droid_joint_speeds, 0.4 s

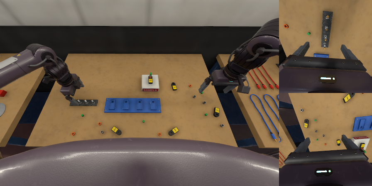R joints -30 121 18 118 -64 16 135, 408 -355 238, 1 0 -100, 2 100 0, 110. L joints 68 66 -80 96 -81 -10 29, 451 355 125, 0 0 -100, 100 0 0, 110. Torso joints 865. Base. Head 0 60. Camera 123 1 700, 50 0 -86, 0 -100 0

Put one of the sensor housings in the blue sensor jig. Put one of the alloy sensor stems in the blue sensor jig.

[0.31, -0.06, -0.33, -0.05, -0.01, -0.03, -0.03, 0.00, 0.00, 0.00, 0.00, 0.00, 0.00, 0.00, 0.00, 0.00, -0.002, 0.000, 0.000, 0.000, 0.00, 0.00]
